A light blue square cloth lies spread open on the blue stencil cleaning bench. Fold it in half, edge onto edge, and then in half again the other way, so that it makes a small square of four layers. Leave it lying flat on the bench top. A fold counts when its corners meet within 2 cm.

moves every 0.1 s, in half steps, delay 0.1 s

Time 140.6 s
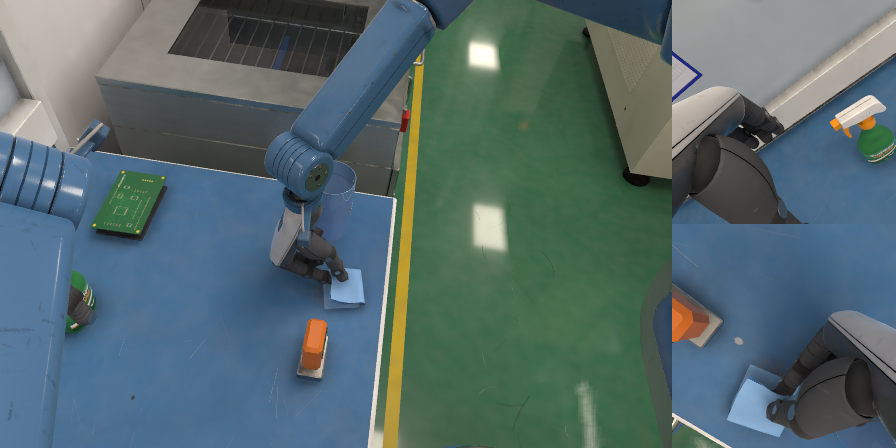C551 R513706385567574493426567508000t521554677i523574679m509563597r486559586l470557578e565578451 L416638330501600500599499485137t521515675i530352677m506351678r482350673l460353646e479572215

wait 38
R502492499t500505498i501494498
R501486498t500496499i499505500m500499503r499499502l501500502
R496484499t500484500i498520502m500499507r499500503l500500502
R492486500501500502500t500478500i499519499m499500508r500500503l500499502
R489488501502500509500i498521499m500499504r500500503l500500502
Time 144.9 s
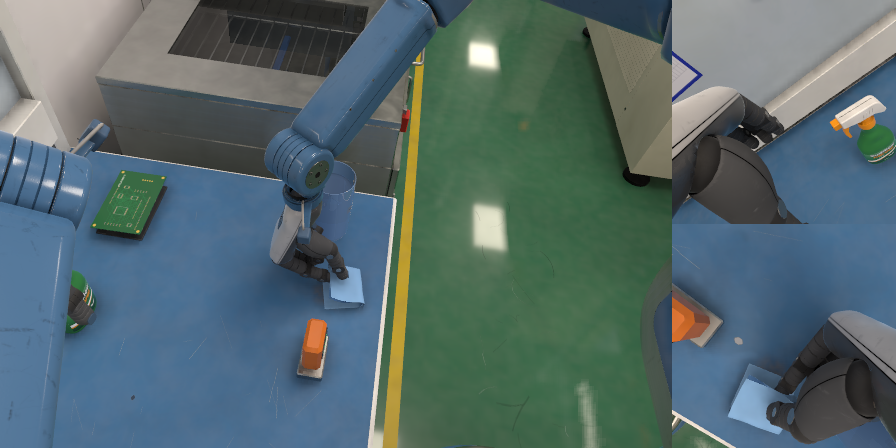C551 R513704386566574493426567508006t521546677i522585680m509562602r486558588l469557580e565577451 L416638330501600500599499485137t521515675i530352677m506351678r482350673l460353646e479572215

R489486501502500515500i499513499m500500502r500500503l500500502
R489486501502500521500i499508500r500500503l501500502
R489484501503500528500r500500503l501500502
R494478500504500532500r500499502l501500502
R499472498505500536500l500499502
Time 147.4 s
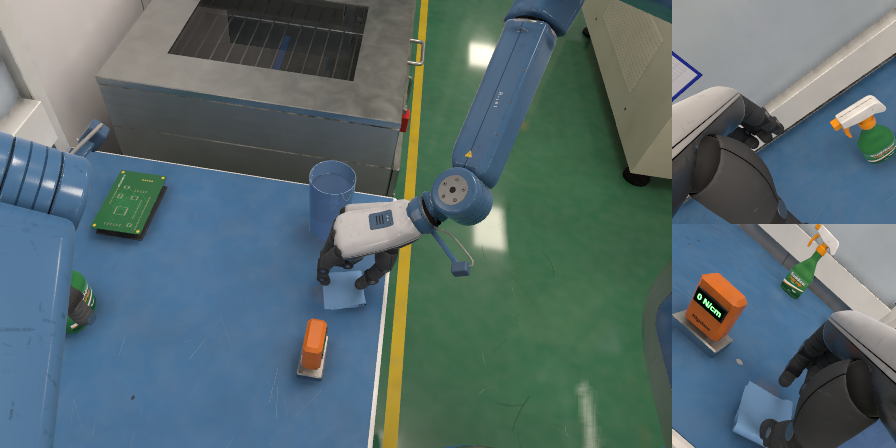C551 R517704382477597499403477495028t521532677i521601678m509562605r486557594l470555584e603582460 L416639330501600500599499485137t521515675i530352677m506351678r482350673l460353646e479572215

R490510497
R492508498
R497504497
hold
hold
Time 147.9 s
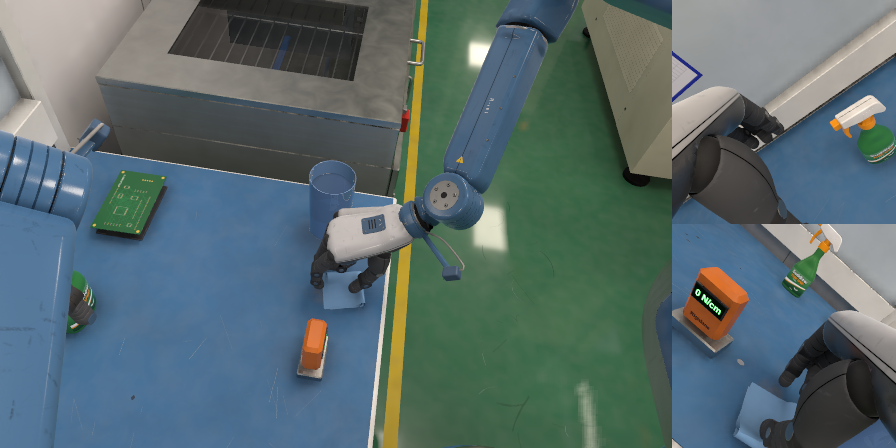C551 R515707382478597499403477495028t521532677i521601678m509562605r486557594l470555584e601584460 L416638330501600500599499485137t521515675i530352677m506351678r482350673l460353646e479572215

hold
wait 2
R499478498e495488503
R497456497t500499500i500501500
R499438496501502496500t500496500i500505500
R507432496500504492500t500492500i500508500
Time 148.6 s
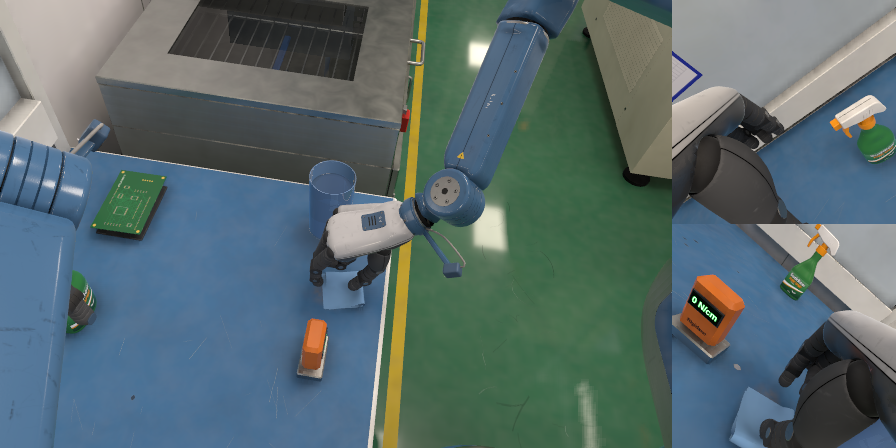C551 R514701381478597499403478495029t521531677i521601678m509562605r486557594l470555584e603579461 L416639330501600500599499485137t521515675i530352677m506351678r482350673l460353646e479572215

R514418495500508485500t501490500i500510500
R519408497501512482500t501489500i500511500
R522402494500512479500t500489500i500511500
R522406494500512479500t500489500i500510500
R519420493501510482500
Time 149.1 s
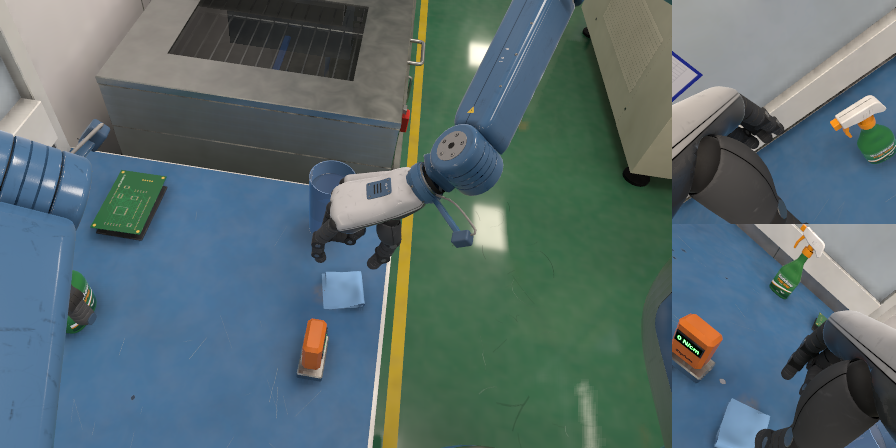C551 R519679381491600500400491504052t522516677i521617678m509562605r486557594l470555584e611568463 L416638330501600500599499485137t521515675i530352677m506351678r482350673l460353646e479572215

R516442494502508486500
R509468496500504492500
hold
hold
hold
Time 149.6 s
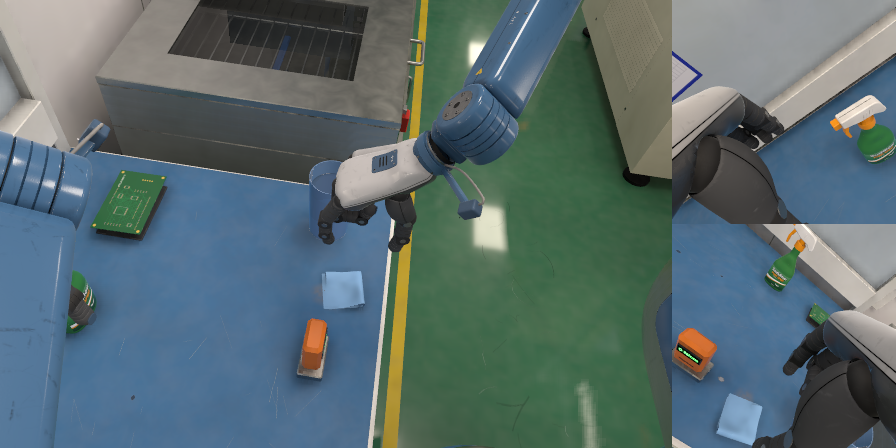C551 R522669380500600500400500509060t522511677i521621678m509562605r486557594l470555584e613566464 L416638330501600500599499485137t521515675i530352677m506351678r482350673l460353646e479572215

hold
hold
hold
hold
hold
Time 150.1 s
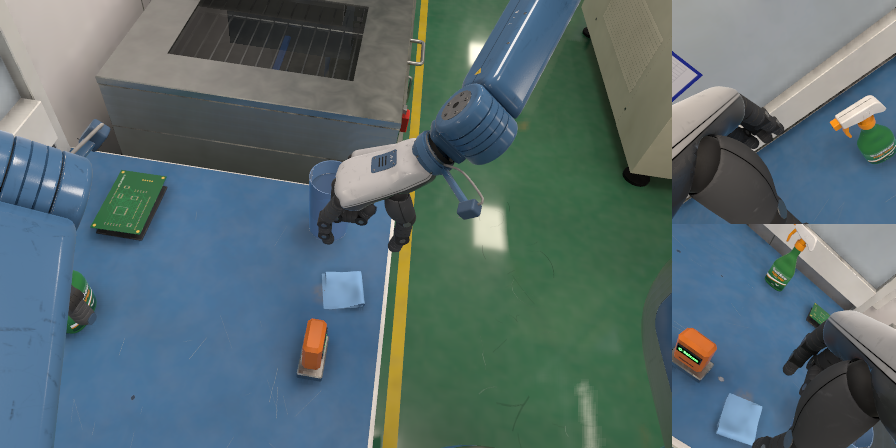C551 R522669380500600500400500508060t522511677i521621678m509562605r486557594l470555584e613566464 L416638330501600500599499485137t521515675i530352677m506351678r482350673l460353646e479572215

hold
hold
hold
hold
hold
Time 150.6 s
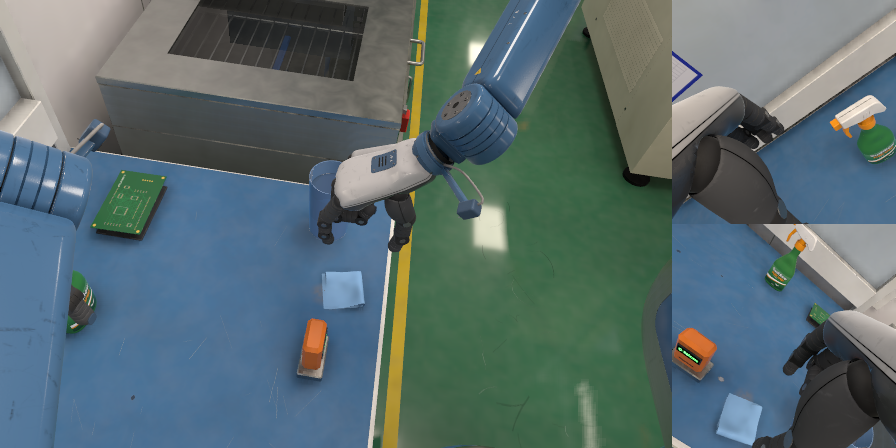C551 R522669380500600500400500508060t522511677i521621678m509562605r486557594l470555584e613566464 L416638330501600500599499485137t521515675i530352677m506351678r482350673l460353646e479572215

done
